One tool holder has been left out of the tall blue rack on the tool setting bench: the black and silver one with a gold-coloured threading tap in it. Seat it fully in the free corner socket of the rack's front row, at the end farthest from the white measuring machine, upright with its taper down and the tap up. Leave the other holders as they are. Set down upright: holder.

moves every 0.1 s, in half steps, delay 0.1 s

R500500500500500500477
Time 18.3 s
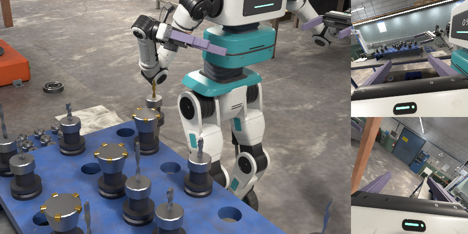C527 R536607555584507446454458422128e486659639 L629608614427507432432503573128e672644723

R488500490504504500500
R471500474512512501500
R456502461517518503500
R446506453522524505500
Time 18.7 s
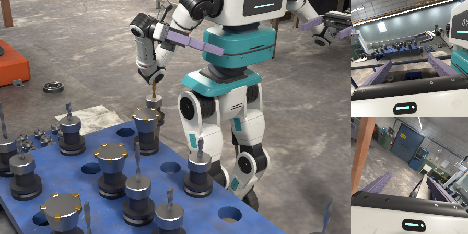C527 R532607551581511442450462422114e484658638 L629608614427507432432503573128e672644723

R444506454527528505500
R445506461527528505500
R446508467524528504500
R448510472524528504500
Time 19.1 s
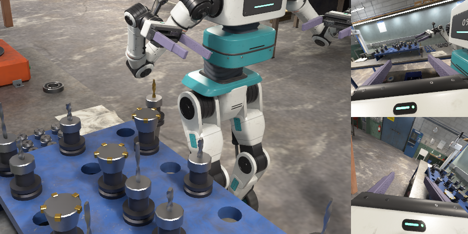C527 R520608542568526431436475427105e473651636 L629608614427507432432503573128e672644723

R452510479527526505500
R454510485527526505500
R456510488525528505500
R458512492525528505500
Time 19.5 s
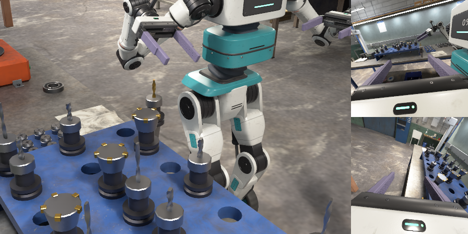C527 R509611538552542426423487438105e464642634 L629608614427507432432503573128e672644723

R461512497526526503500
R462514501526526503500
R463514503527528505500
R467514505525528505500
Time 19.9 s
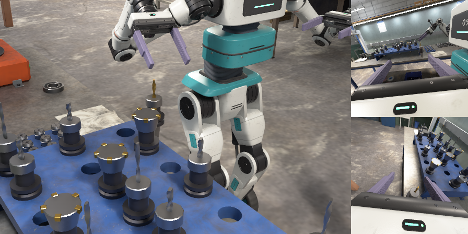C527 R501613537536558427412495453105e457633632 L629608614427507432432503573128e672644723

R469516509525526505500
R470516512527526505500
R473516513527526505500
R473516513527526505500
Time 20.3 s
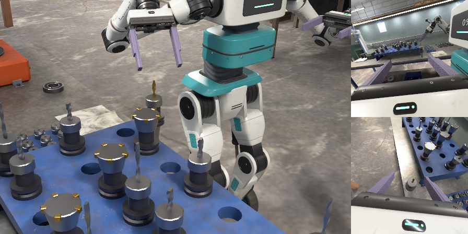C527 R494617540520572434404500471105e452624627 L629608614427507432432503573128e672644723

R476516514525526505500
R479516515524524504500
R484514512521520503500
R489512510517516503500
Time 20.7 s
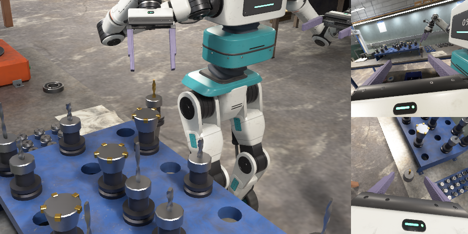C527 R489620543506584446401501490105e449615621 L629608614427507432432503573128e672644723

R492508506511512504500
hold
hold
R502502499500498500477
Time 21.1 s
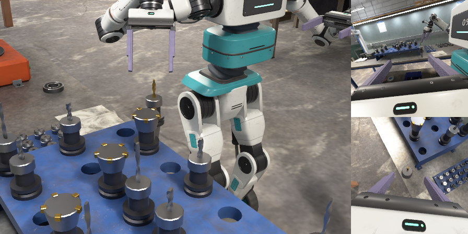C527 R488622544501587452400500497105e448612618 L629608614427507432432503573128e672644723

R505516497
R507536492e507524505
R506554481
R505566470e508530512
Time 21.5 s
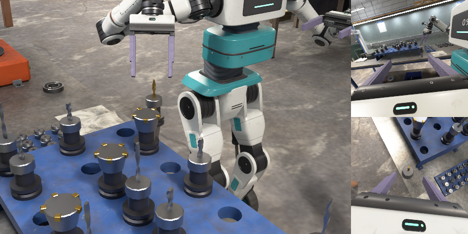C527 R489627542501587452400500496085e449614619 L629608614427507432432503573128e672643723

R503568465e510532506
R503564465e509524504
R503556470e507522505
R499544476e510526502
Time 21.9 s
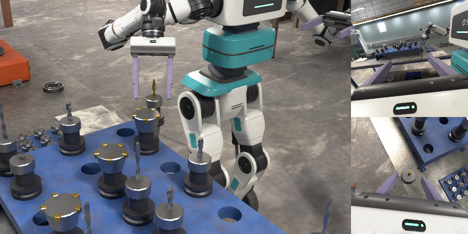C527 R489641535501588452400499496082e450620620 L629608614427507432432503573128e672643723

R500532482e509520500
R501522488
R499510494
hold
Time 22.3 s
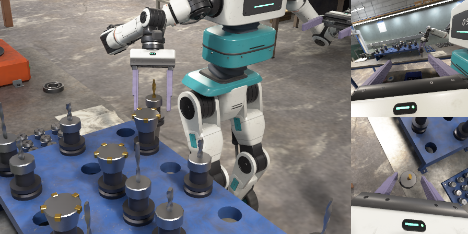C527 R489648532501588452400499496082e452623620 L629608614427507432432503573128e672643723

hold
hold
R504500496
R508500489
R506500490
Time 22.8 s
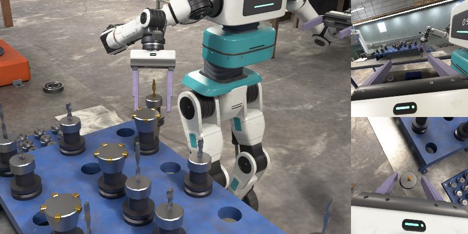C527 R490648531501587452400500496082e452623620 L629608614427507432432503573128e672643723

hold
hold
R500500500500502500460
R500500500500500500460
R500500500500500500460
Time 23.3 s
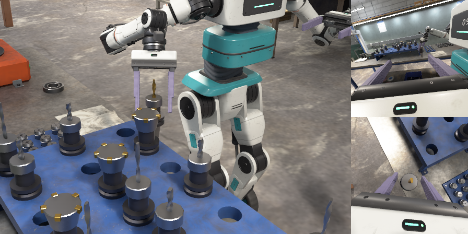C527 R491648530501587452400500497082e452622618 L629608614427507432432503573128e672643723

R500500500499500498460
R500500500500500500460
R500500500500500500490
R500498500500500500490
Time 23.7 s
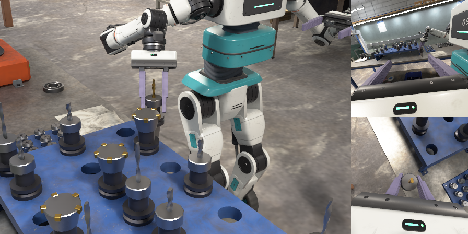C527 R491648530501587451400500497049e452623618 L629608614427507432432503573128e672643723

R500486500500500500490
R500468500
R501442497497502499500
R500424496
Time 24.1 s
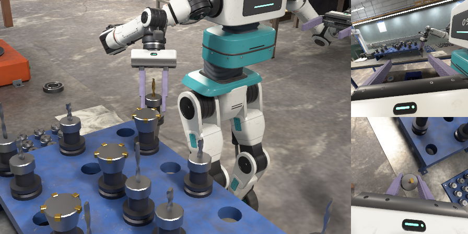C527 R490646530501588452400500497049e452622617 L629609613427507432432503573128e672643723

R496406493498504501500
R494398487498506501500
R490398480498508501500
R487406473498508501500
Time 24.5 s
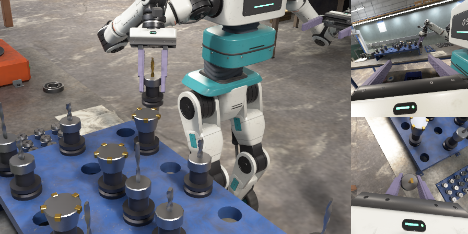C527 R489628528500588452400500500049e452616606 L629608613427507432432503573128e672643723

R486420467
R486436467497504499500
R486454471
R489470479
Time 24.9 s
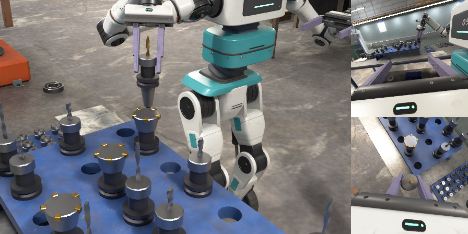C527 R486613521498588452400500504049e454606595 L629608613427507432432503573128e672643723

R496484491
hold
hold
hold
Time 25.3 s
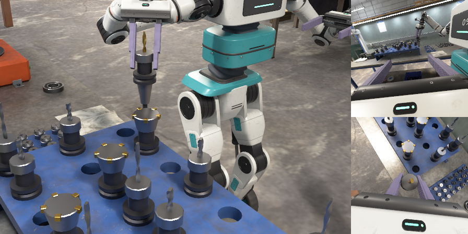C527 R485610518498587451400500504049e455604593 L629609613427507432432503573128e672643723

hold
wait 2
R495492489500502500500
R486492471500504500500
R477492453500506500500
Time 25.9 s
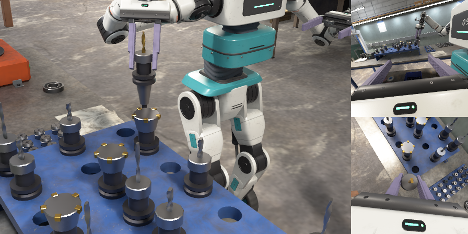C527 R484609516498587452400500505049e455604593 L629608613427507432432503573128e672643723

R471492441500508500500
R467496434498508501500
R469502433498506501500
R473514446498504501500
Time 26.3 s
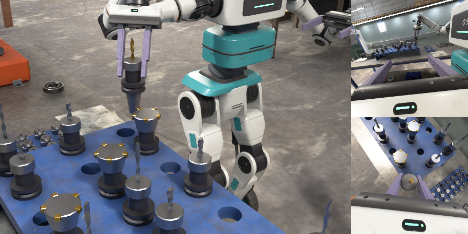C527 R477611503495588452401500511049e457599589 L629608613427507432432503573128e672643723

R481528462
R490540480
R497548495500502500500
R501550502
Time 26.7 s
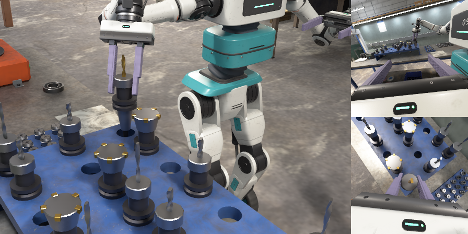C527 R473619495494587452401500512049e457599588 L629609613427507432432503573128e672643723

R502550504
R502546504
R502538504
R503526505
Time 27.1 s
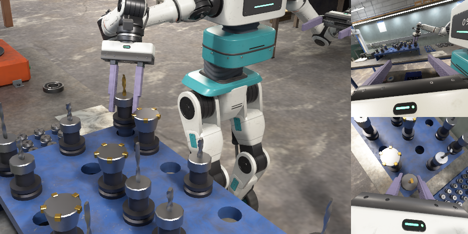C527 R473632494494587452401500513049e455603592 L629609613427507432432503573128e672643723

R503516505
R502510504
R501508502
R501502502
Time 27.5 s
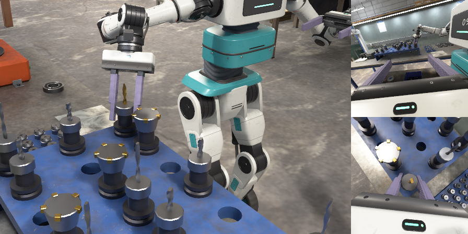C527 R473637495494587452401500513049e455605594 L629608613427507432432503573128e672643723

hold
hold
R501494502500500500500
hold
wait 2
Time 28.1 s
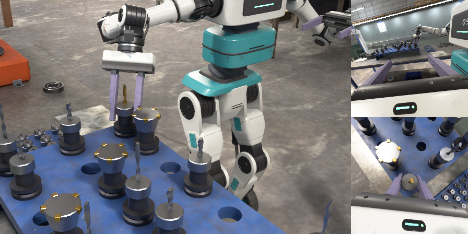C527 R473637495494588452401500512048e455605594 L629609613427507432432503573128e672643723

R501492502
hold
hold
hold
R501492502500500500522
R501498502
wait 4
